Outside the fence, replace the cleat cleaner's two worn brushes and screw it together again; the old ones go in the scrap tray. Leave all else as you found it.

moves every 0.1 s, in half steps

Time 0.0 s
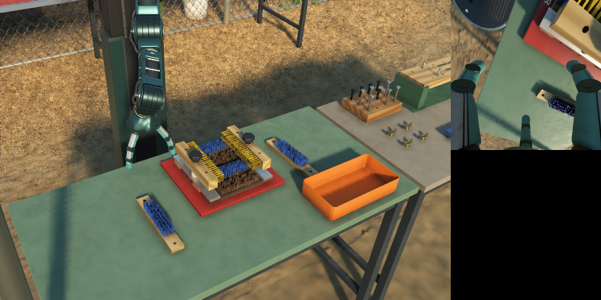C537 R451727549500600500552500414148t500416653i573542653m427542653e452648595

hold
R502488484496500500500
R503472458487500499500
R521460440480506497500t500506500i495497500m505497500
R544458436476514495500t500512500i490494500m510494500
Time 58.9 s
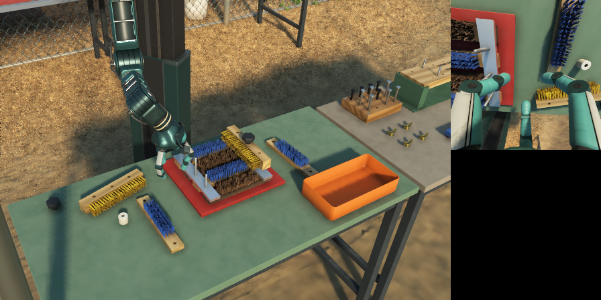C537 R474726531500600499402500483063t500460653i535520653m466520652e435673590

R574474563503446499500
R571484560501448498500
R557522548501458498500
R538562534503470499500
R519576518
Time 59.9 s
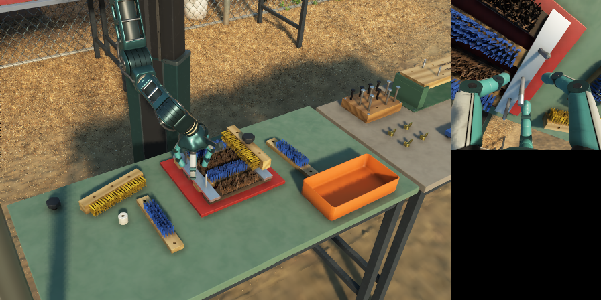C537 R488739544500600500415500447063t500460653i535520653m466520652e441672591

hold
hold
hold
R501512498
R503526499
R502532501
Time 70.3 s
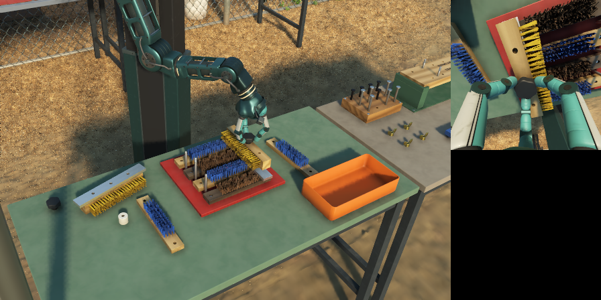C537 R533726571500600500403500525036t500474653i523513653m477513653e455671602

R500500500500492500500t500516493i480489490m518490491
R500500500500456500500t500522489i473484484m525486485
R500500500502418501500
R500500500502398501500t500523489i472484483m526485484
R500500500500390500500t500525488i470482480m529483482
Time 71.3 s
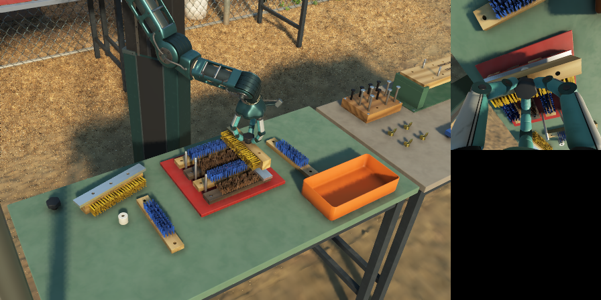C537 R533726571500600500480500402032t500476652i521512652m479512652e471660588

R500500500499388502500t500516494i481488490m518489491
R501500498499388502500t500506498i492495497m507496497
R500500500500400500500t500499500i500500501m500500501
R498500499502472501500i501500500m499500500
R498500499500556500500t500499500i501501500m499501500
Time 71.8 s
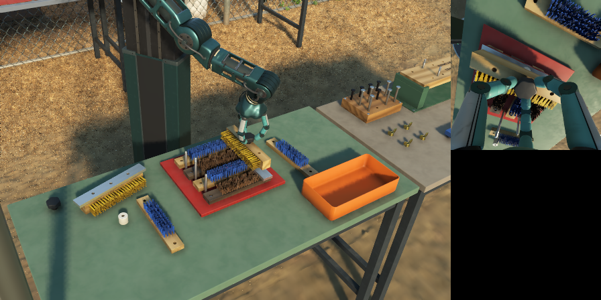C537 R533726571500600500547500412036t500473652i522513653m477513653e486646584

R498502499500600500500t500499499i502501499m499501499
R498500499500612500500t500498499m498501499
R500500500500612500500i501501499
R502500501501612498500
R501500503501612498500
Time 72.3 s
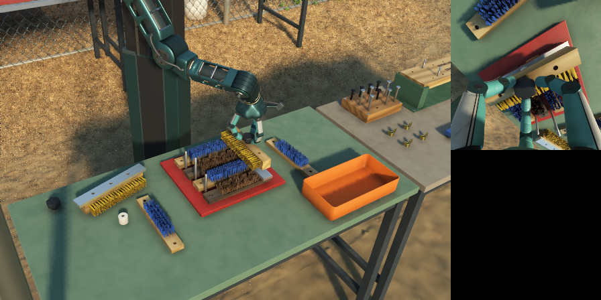C537 R533726571500600500453500412040t500471651i524514652m475514651e469662589

R499500502500610500500t500500501i502501501m500500501
R497500501500610500500t500499501m499500501
R497500501498610499500t500500501i500500501m500500501
R499502502498608499500t500504500i496498500m504498500
R501500503501602498500t500505500
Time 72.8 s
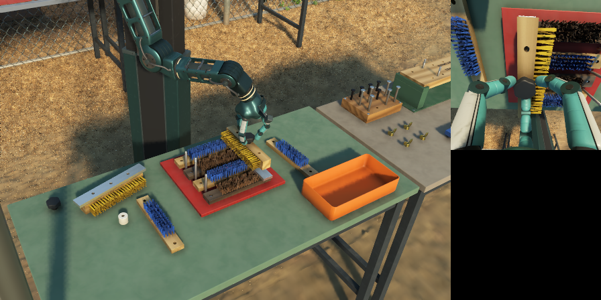C537 R532726571500600500400500502038t500472652i523514652m476514652e456670599

R504500501501536498500t500505500i496498500m504498500
R502500501500454500500t500507497i491495496m509495496
R500502500499406502500t500515493i479488489m520489490
R498502499500392500500t500519491i475486485m524486486
R500500500500388500500t500516492i478487487m521488488
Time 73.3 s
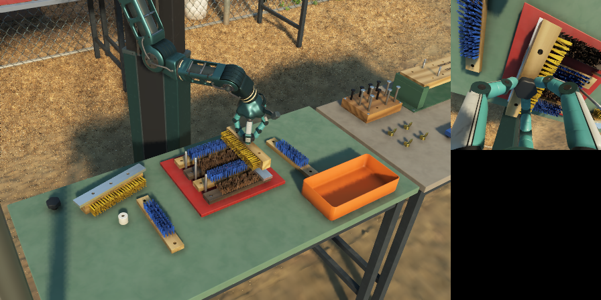C537 R533726571500600500413500451032t500475652i521512651m479512651e459668596

R500500500500388500500t500516493i479488488m521488489
R500500500502388501500i478488488
R501500498502388501500t500517492i477487487m522487487
R501500498502388501500
R501500498500390500500t500515493i479488489m520489489
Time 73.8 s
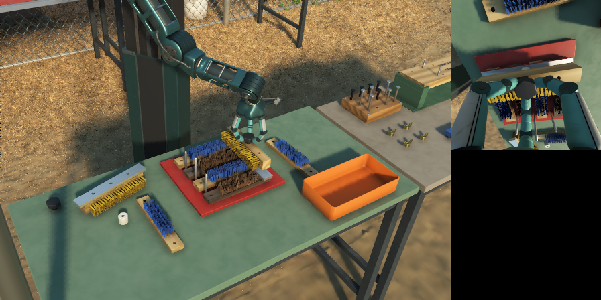C537 R533726571500600500487500401032t500475651i521512651m479512651e475657586

R501500498500390500500t500507497i490494496m510495496
R501500498500392500500t500499500i500500501m500500501
R500498500500454500500i501501500m499501500
R500500500499540502500t500499500i501501500m499501500
R499502497500594500500t500499500i502501499m499501499
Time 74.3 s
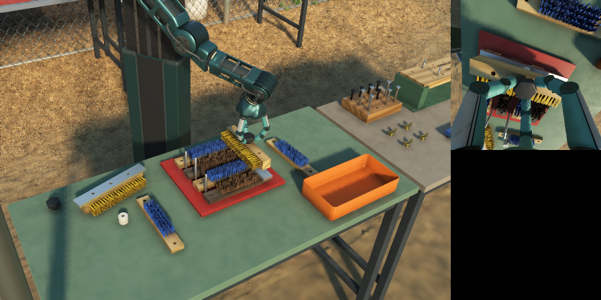C537 R533726571499600500527500404037t500473652i523513652m476514652e484648584

R498500499500610500500t500499500
R497500501500612500500
R499500502500612500500
R500500500500610500500
R500500500500610500500
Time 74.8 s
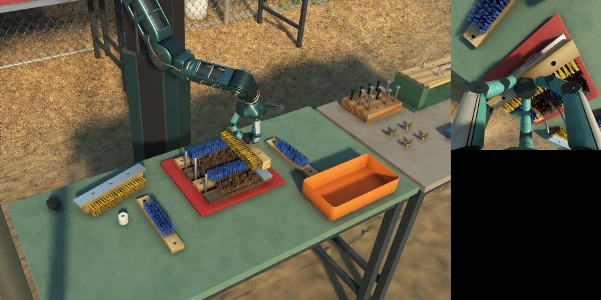C537 R533726571499600500440500420039t500472652i524514651m476514651e466664590

R499502502498612499500i501501501m499501501
R499502502498612499500t500500501
R499500502499610497500t500503501i498499501m502499501
R499500502501606498500t500504500i496498500m503498500
R502500501501578498500t500504500m504498500
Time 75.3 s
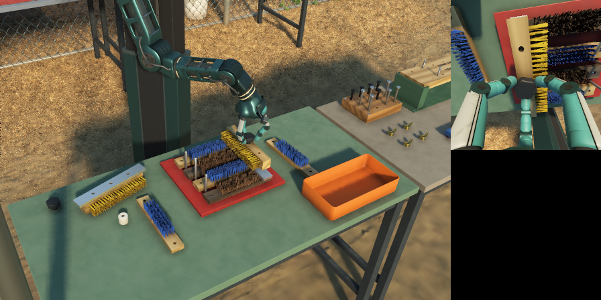C537 R533726571500600501401500516037t500473653i523513652m477513652e455671601

R502500501498536499500t500507497i493496497m507496497
Rt500516493i481489490m519489490
Rt500518491i477487487m523487487
Rt500512495i484491492m516491492
Ri485492493
Rt500511496m515492493
R499498502
Ri486492493
hold
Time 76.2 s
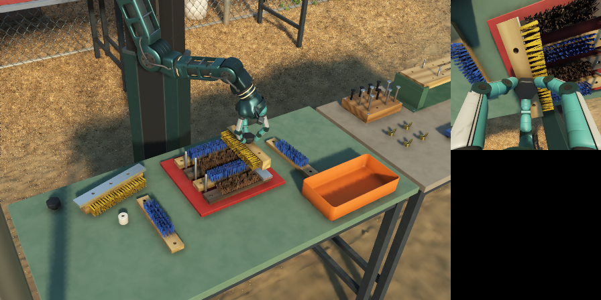C537 R533726571501600500403501524033t500476652i522512652m478513652e455671602

Rt500511496m514492494
hold
R497498501502492501500
R497498501502454501500t500510496i486493494m514493494
R497500501499414502500t500512495i485492493m515492493
R497500501500394500500t500514494i483491492m517491492
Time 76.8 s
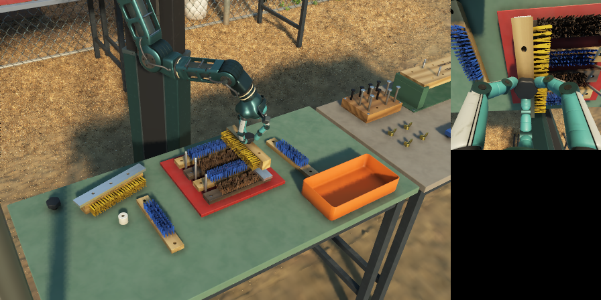C537 R533726571500600500400500493033t500475652i522512652m478513652e456670600

R497498501502390501500t500515493i481490490m519490490
R498498499502388501500i481490490
R498500499502388501500m519490491
R498498499500388500500i480490490m519490490
R498498499500388500500t500516493i479489489m521489489
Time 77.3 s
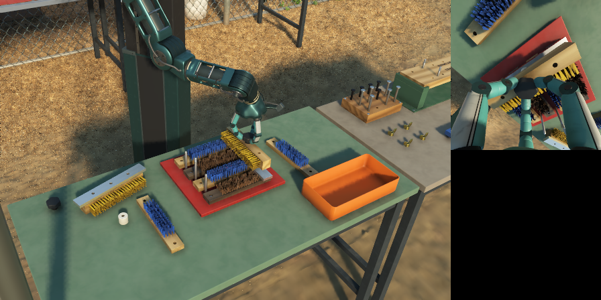C537 R533726571500600500454500411033t500476652i521512651m478513652e468662589

R498498499502388501500i479489489m521489489
R498498499501390503500t500512495i484491492m516491492
R498498499499390502500t500504499i494497498m506497498
R498498499500404500500t500499500i501500500m499500500
R498498499500480500500t500499500m499501500
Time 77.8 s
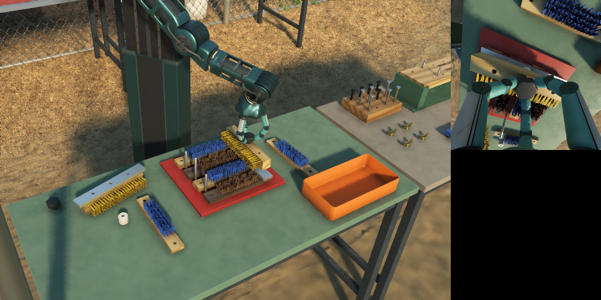C537 R533726571500600500548500412035t500475652i522513652m478513652e486646584

R500500500500562500500t500498500i501501500m498501500
R498500499500602500500i502501500
R498500499500610500500t500499500m499501500
R500500500501612498500
R501500503501612498500t500500499
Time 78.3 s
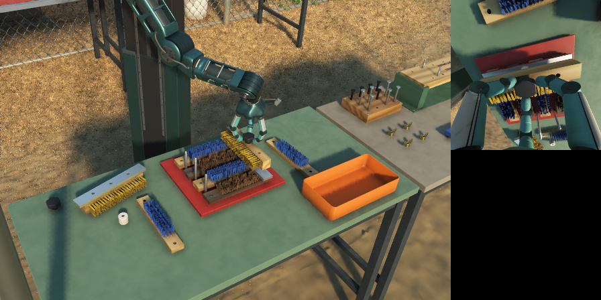C537 R532726571500600500470500404040t500472652i525514652m476514652e471659588

R499500502500610500500
R499502502500610500500
R499502502500610500500t500499500
R499500502500610500500t500501501i499499501m501499501
R500500500498610499500t500503501i497498501m503498501
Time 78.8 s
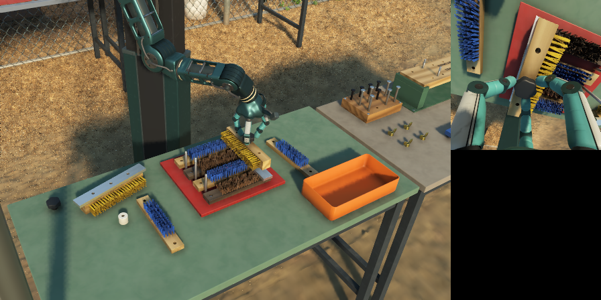C537 R532726571499600501406500465040t500472652i525514652m475514652e458669598

R501500503498598499500i496498500
R501500503501528498500t500501499i497499499m502499499
R500500500500448500500t500508497i490494495m511494495
R499500497500402500500t500511495i485491492m514492492
R501500498500390500500t500513495i484491492m514492493
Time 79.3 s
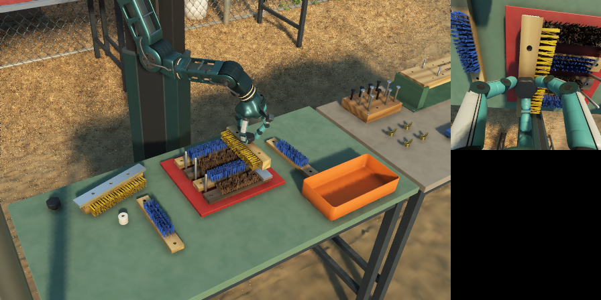C537 R532726571500600500401500487034t500473652i522513652m479512652e457670598

R500500500500388500500t500516493i481489490m518489490
R502498501502388501500t500519491i477486487m522487488
R502498501502388501500t500521490i475485485m524486486
R502498501502388501500
R502498501502388501500
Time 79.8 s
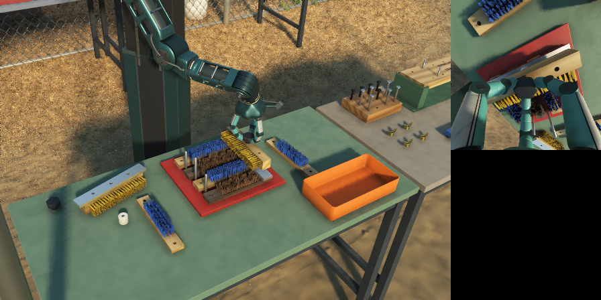C537 R532726571500600500469500405032t500474651i521512651m480512651e471660588

R502498501500390500500t500518492i479487488m520488489
R501498503500390500500t500508497i491494496m509495496
R499498502500394500500t500499500i500500501m500500501
R499498502500462500500t500499500i501501500m499500500
R499500502499548502500t500498500i501501500m499501500
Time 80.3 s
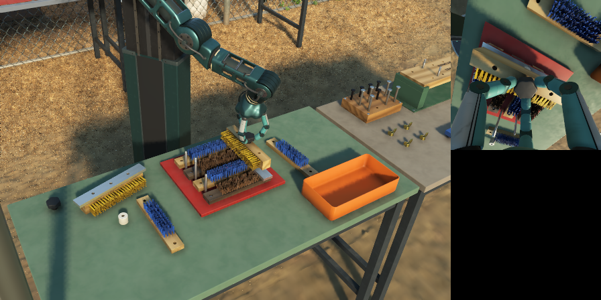C537 R533726571500600500550500414035t500473652i522513652m478513652e485646584

R497502501500598500500
R498500499500610500500
R498500499500612500500t500501500
R500500500500612500500
R499502502501610498500t500501500
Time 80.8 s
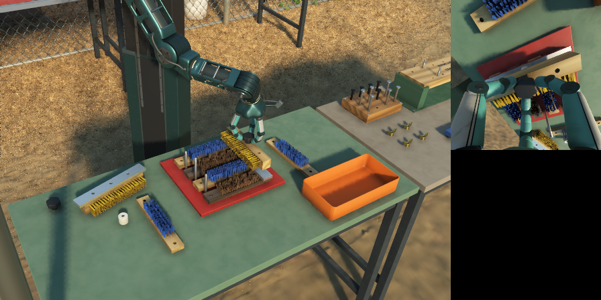C537 R532726571499600500465500407038t500472652i524514652m477513652e469661589

R499500502501610498500
R497500501500612500500
R499500502498612499500t500500501m499501501
R500500500498608499500t500501500i498499500m502499500
R500500500500604500500t500510497i487492495m513493495
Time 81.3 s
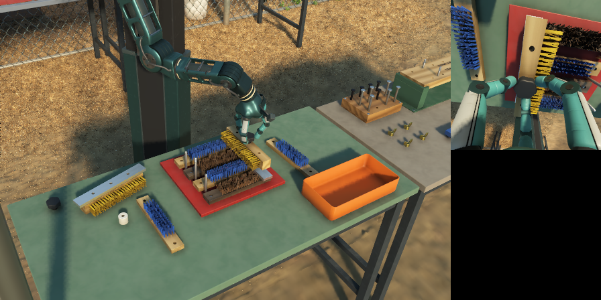C537 R532726571500600500400500491038t500472652i523513652m477513652e456670599

R502500501501576498500t500519492i477487488m523487488
Rt500522490i474485485m526485485
R502500501500508500500i475486485
Rt500519491i477486486m524486486
Rt500513495i484491492m516490492
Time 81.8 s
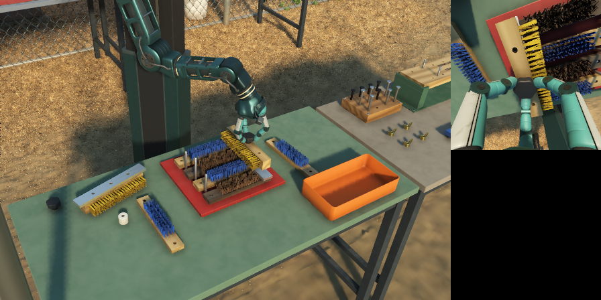C537 R532726571501600500403501525032t500474652i520512651m479512651e455671602

R502500501500498500500t500515494i481489490m519489490
R502500501500468500500t500518492i478487488m522487487
R500500500500428500500t500519491i476486486m524486486
R500500500500400500500t500516493i480488489m520488489
R500500500500390500500t500514494i483490491m517490491
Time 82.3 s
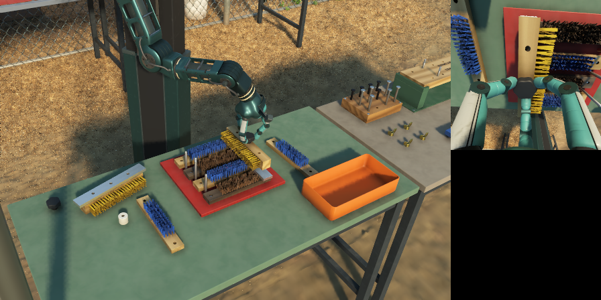C537 R532726571500600500400500491032t500474652i521512651m479512651e457670598

R500500500500388500500t500516493i480488489m520488489
R502500501500388500500t500519492i478487487m523487487
R501500503502390501500t500520491i476486486m524486486
R499500502502390501500
R499502502500388500500
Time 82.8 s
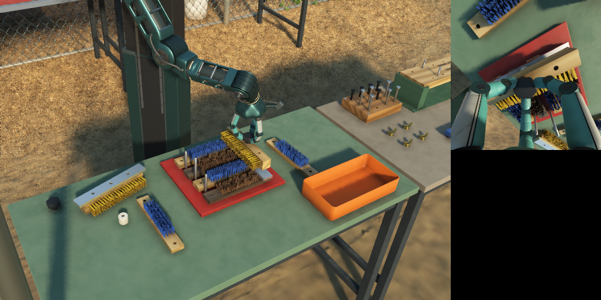C537 R533726571500600500465500406032t500474652i521512651m479512651e470660588

R499502502500388500500t500518492i478487487m523487487
R499500502499390502500t500509497i489493495m512493495
R499500502499390502500t500499500i500500501m501500500
R499500502501446503500t500499500i501500500m499500500
R497502501500532500500t500498500i501501500m499501500
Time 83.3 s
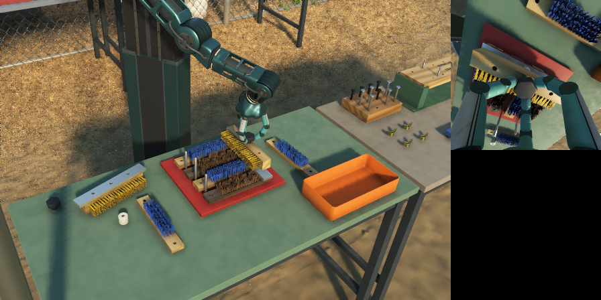C537 R533726571500600500549501413036t500473652i522513652m477513652e486645584

R498502499498592499500i501501499m499500499
R496500500500610500500t500499500
R497498501501612498500
R499500502501612498500
R500502500500612500500t500501500
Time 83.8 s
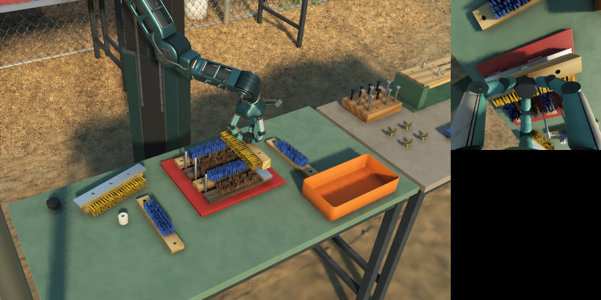C537 R532726571500600500459500409039t500471652i524514651m477513651e469661589

R500502500500612500500
R500500500499610497500
R499500502499610497500t500499500i502501501m498501501
R499500502498610499500i498499501m502499501
R500500500500608500500
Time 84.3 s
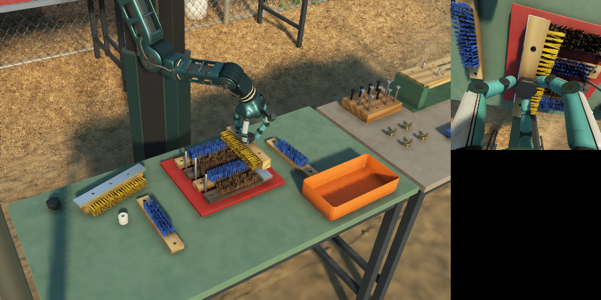C537 R532726571500600500401500487040t500471652i524514652m476514652e456670599

R502498501501560498500
R502500501500476500500t500504499i496497498m504497498
R500502500499416502500t500513496i485491493m515491493
R501500498500394500500t500521491i475486486m524486486
R503500499501390498500t500521490i474485484m525486485
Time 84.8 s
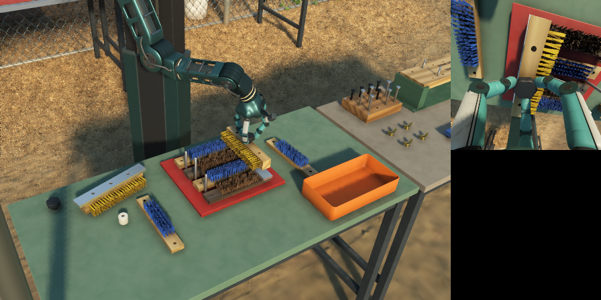C537 R532726571499600500406499466033t500473652i521512652m480512651e458669597

R503500499501388498500
R502498501500388500500t500520491i475486485
R502498501502388501500
R502500501502388501500
R501500503500388500500
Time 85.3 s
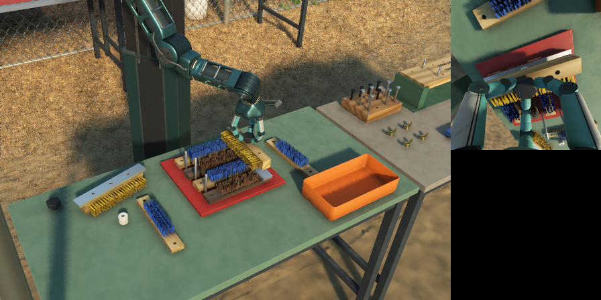C537 R532726571500600500480500402032t500474651i521512651m480512651e473658587

R501498503499388502500t500511495i486492493m514492493
R501500503499390502500t500501500i498499500m502499500
R500500504501430503500t500499500i501500500m499500500
R499500504499514502500t500499500i501501500m499501500
R497500501498582499500t500499500
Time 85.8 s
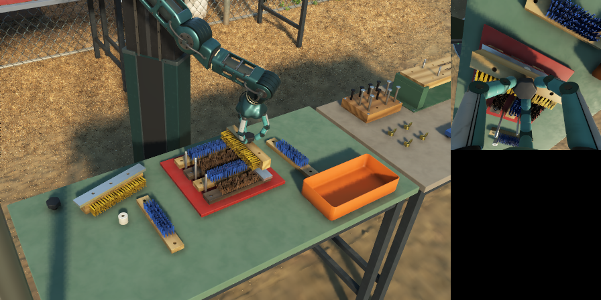C537 R533726571500600500541500409037t500472652i522513652m477513652e485647584

R496502500500608500500
R496500499500612500500
R498500499500612500500t500501500
R500502500500612500500
R499502502500610500500
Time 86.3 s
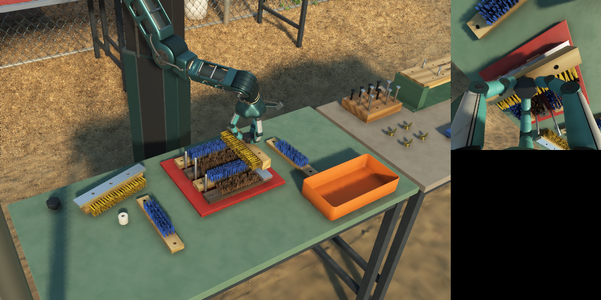C537 R533726571499600501445500417037t500472652i523513652m477513651e467663590

R499500502498610499500
R499500502498612499500
R500500500498610499500t500502499i496498499m503498499
R500502500500608500500t500511496i486492494m514492494
R502500501501590498500t500519492i477486488m523487488
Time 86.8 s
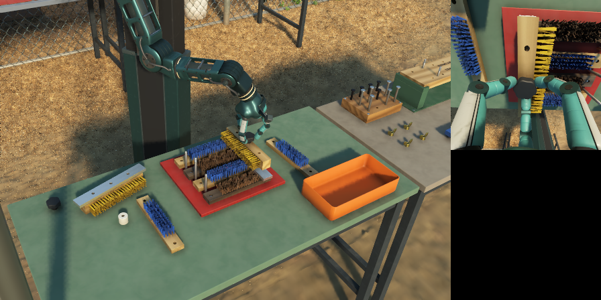C537 R532726571499600500400499502035t500473651i521512651m478513651e456670600

R502500501499550497500t500521491i475486486m526485485
hold
Rm524486486
hold
R502500501500484500500
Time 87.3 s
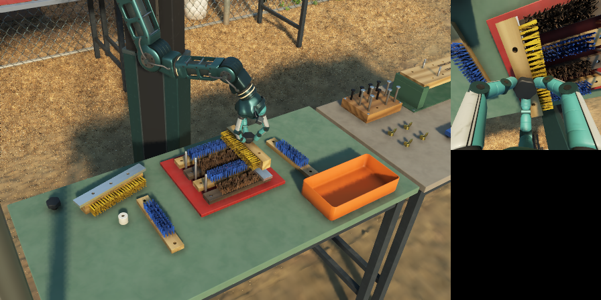C537 R532726571501600500403501524032t500474651i520512651m479512651e454671602

R502500501501444503500
R500500500501408503500
R500500500502392501500
R500500500501390498500
R502500501501388498500
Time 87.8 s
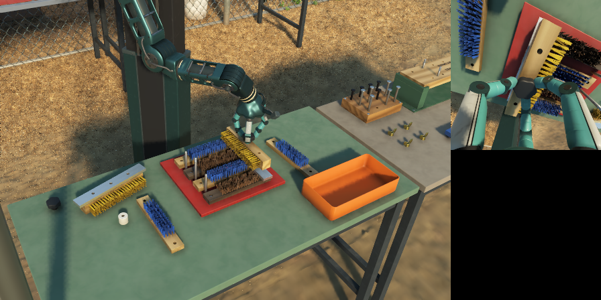C537 R532726571500600500413500450032t500474651i521512651m479512651e460668595

R502500501500388500500
R502500501500388500500
R501500503501390503500
R501500503499390502500
R499500502500388500500t500513495i484491492m516490492
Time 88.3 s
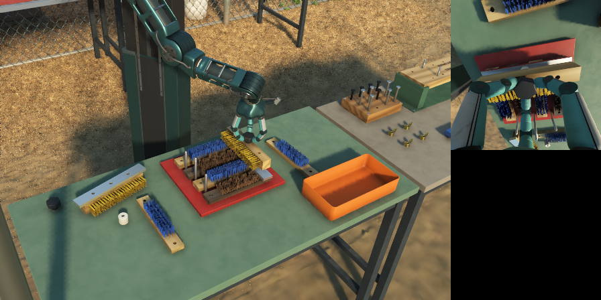C537 R533726571500600500497500400032t500474651i520512651m479512651e476656586

R499500502500388500500t500503499i496498499m504497499
R499500502501416503500t500499500i501500500m499500500
R499502502499498502500t500499500m499501500
R497502501500572500500t500498500i501500500
R496502500500606500500t500499500
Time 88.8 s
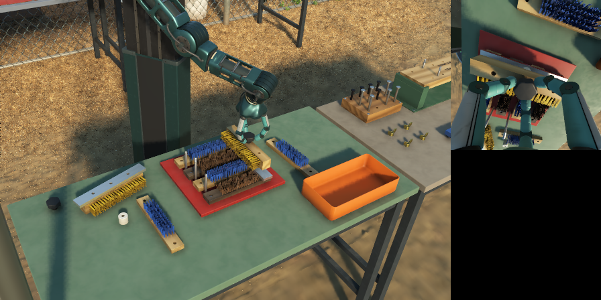C537 R533726571500600500527500404037t500472652i522513651m476514652e482650584

R496500499500612500500
R498500499498614499500t500501499i500500499
R500500500498614499500t500501500
R501502503501612498500t500501500i499499499
R500500500501612498500
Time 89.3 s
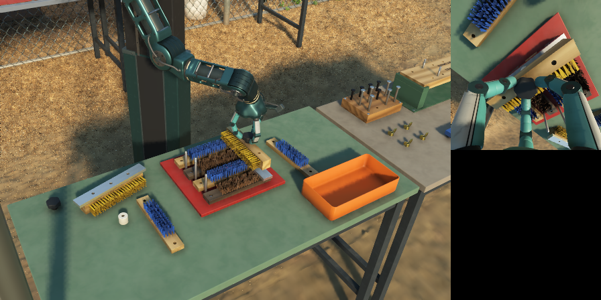C537 R533726571499600501432500426037t500472651i523514651m477513651e464665592

R500500500498612499500
R500500500498610499500t500499501i500500501
R500500500498608499500t500508497i490494496m511494496
R502500501499588497500t500517493i480488490m521488490
R502500501499512497500t500522490i476486486m525485486
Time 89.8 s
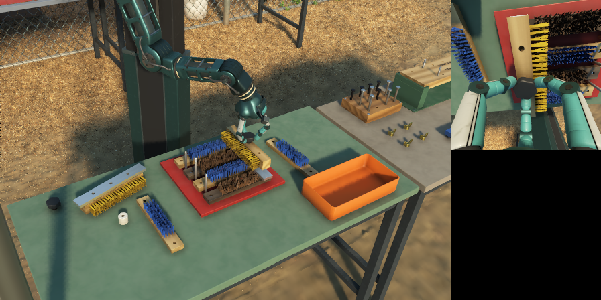C537 R532726571500600500401500513033t500473651i521512651m479512651e455671601

R502500501500436500500
R503500499500398500500
R502500501500390500500
R502500501500388500500
R502500501502388501500
